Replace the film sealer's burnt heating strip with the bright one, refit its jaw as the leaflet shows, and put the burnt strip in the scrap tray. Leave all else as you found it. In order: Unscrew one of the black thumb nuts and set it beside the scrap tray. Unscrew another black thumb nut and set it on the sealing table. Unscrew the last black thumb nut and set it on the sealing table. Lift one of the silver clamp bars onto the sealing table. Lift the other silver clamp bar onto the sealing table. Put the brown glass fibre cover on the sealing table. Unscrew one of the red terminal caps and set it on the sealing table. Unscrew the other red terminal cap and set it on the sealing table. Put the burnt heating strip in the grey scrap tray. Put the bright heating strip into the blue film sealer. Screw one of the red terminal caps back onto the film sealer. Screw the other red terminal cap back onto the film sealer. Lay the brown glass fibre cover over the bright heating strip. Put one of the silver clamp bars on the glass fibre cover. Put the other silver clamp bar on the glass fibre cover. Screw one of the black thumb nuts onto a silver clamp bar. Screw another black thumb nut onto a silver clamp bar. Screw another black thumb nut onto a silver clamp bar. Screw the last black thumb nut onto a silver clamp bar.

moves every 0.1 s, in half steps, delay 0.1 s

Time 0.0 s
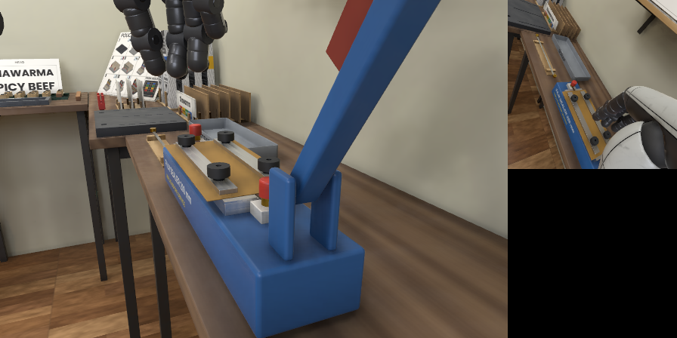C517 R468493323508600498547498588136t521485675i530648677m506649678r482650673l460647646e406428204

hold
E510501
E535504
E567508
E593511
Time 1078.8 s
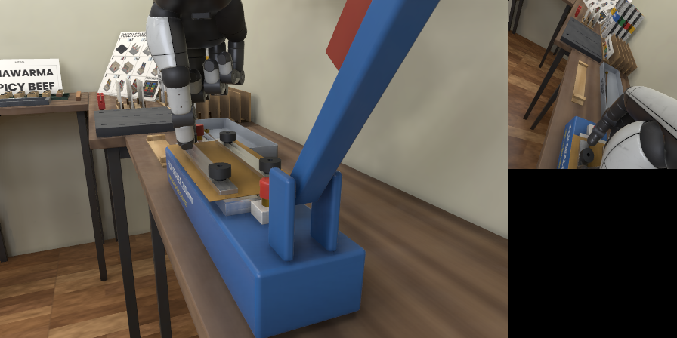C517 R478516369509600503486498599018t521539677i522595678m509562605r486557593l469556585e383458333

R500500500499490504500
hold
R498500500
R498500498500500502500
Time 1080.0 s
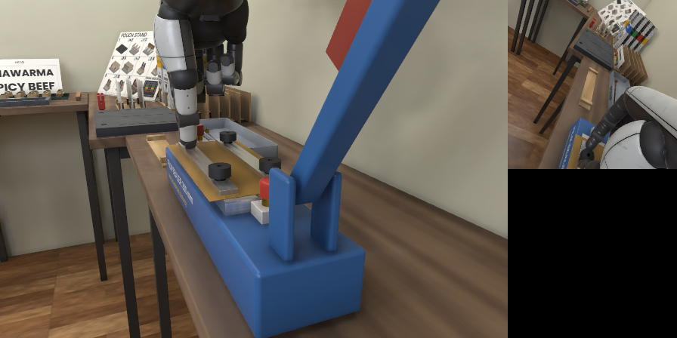C517 R478516369507600504477498597006t521547678i522587679m509562605r486557593l469556585e389459333

Rt501508497i501493497m500500497r500500498l501500498
Rt501512496i502490496m500499495r500500496l501501496
R498500500m500500495r500500496
Rm500500495r500500496l501501496
Rm500500496r500500496l501501497
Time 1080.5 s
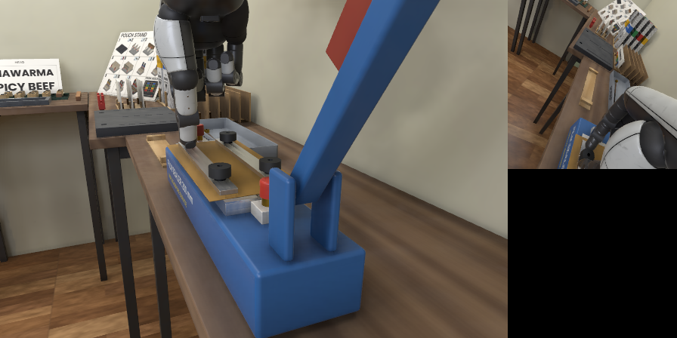C517 R478517369507600504477498597004t521548677i522586678m509562601r486557590l470557581e389459333

R498500500m500500496r500501496l500501497
Rm500500496r500501496l500500497
Rm500500496r499501496l500501497
R498500500m500500496r499501496l500501497
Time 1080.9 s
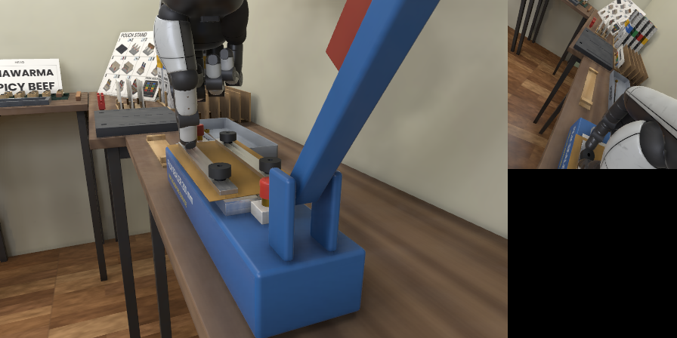C517 R478517369507600504477498597004t521548677i522585678m509562596r486558585l470558578e389459333

Rm500500496l500501497
Rm500501497r500502498l500501497
R498500500500508500500
R498500500500526500500
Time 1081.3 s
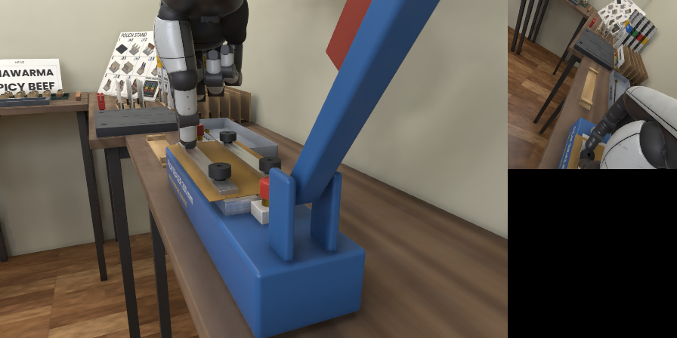C517 R478517369507600504477498597005t521548677i522585678m509563590r486559581l469559573e389459333

R498500500500546500500m500501499r499502499
R498500500500560498500
R498500500500566498500
R498498500500570498500
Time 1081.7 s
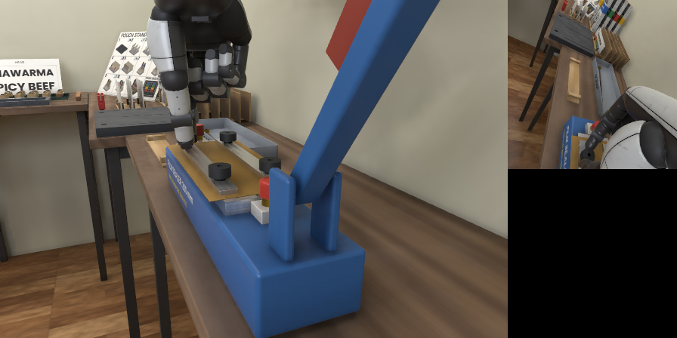C517 R478517370506600501507498600005t520548676i523585678m509564589r485561580l469560572e380458333

R498498500499570496500
R498500500499570496500
R498500498501568496500t503511498
R498498498501568496500
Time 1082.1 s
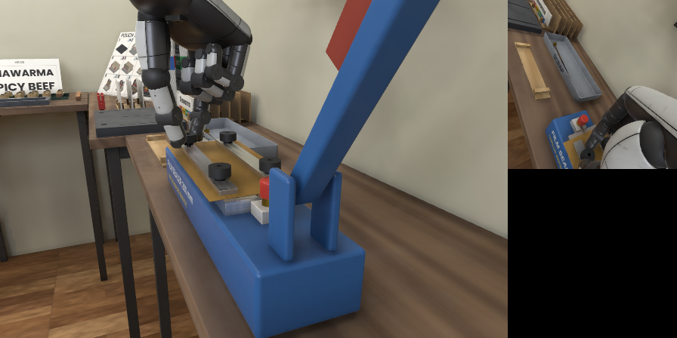C517 R477517371506600497556499583005t520548676i523586678m509564589r485561579l469560572e363458332

R498498500499568496500
R498500500498568498500
R498500500496568497500
R500500500496568497500
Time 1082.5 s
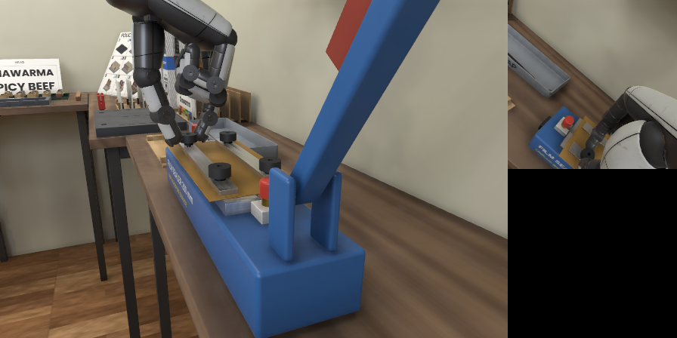C517 R477517372504600495589499545005t521550677i522587678m509564589r485561579l469560572e352460328

R500500500498570498500
R500500500498570498500
R500500500498570500500
R500500500498570500500
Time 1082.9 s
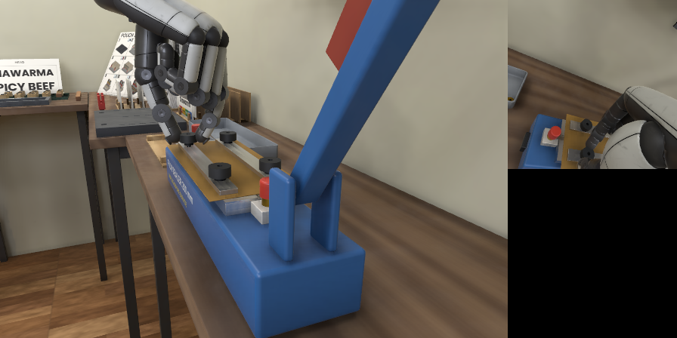C517 R478517373502600494600498501004t522550677i522587678m509564589r485561579l469560572e353460324

R502500498498570502500
R502500498498568502500
R500502500498568502500
R500502500498570502500
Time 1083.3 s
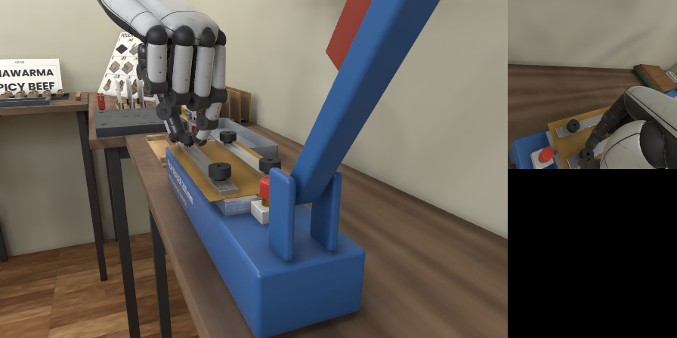C517 R479517373498600494584498446005t522549677i523586678m509564589r485561579l469560572e363458327

R500502498497568504500
R500502498497568504500
R500502498497560504500
R500504498498552502500
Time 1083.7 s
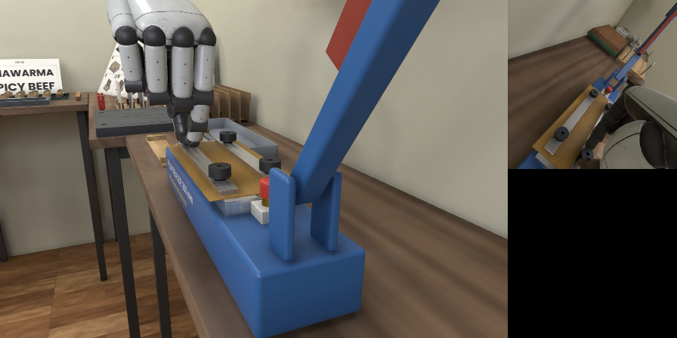C517 R480517373495600496546498411005t523549677i523586678m509564589r485561579l469560572e376458336

R500502498500532502500
R500502498
R500502498500502502500
hold
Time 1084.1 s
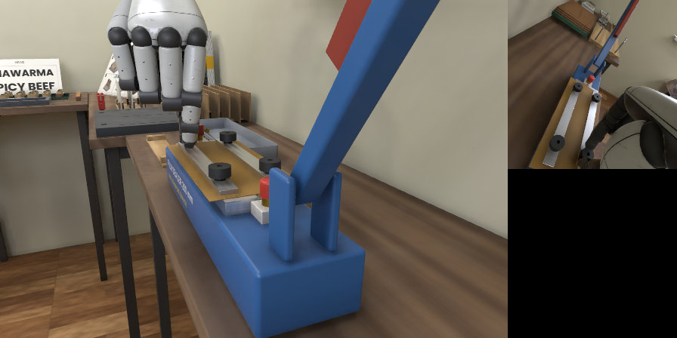C517 R481517373494600497523498403005t522549677i523586678m509564589r485561579l469560572e383459341

R498498498500500500500t501509497i501492498
Rt500504499i500497499
Rt500499500i500501500
R500500498t500499500
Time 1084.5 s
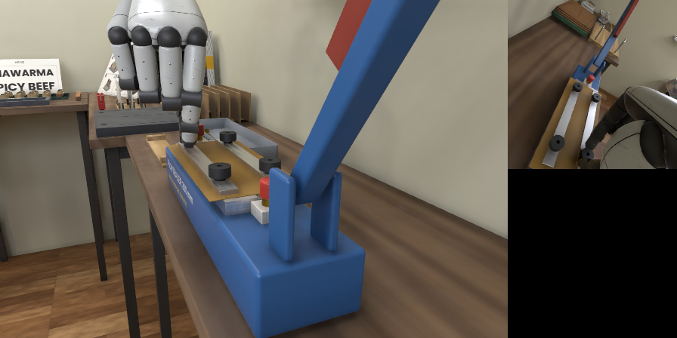C517 R481517373494600497523498403006t522548677i522587678m509564589r485561579l469560572e384459341

Rt500498500i500501500
Rt500498500i500502500
Rt500495500i499505500m500500501r500500501l500500501
Rt500492500i499507500m500501505r500500504l500499502
Ri499504500m500498509r500499506l501497507
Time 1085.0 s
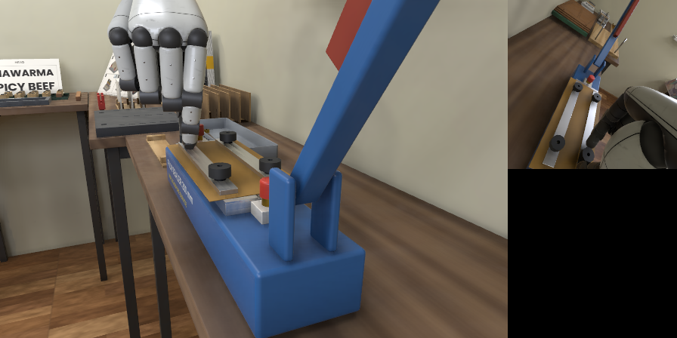C517 R481517373494600497523498403013t522543677i522591678m509564590r485561580l468560573e384459341

Rt500497499m500495508r500498506l502495507
Rm499498508l501498507
Rm499500507r501496506l500501504
R498498498m499502505r500497505l500501504
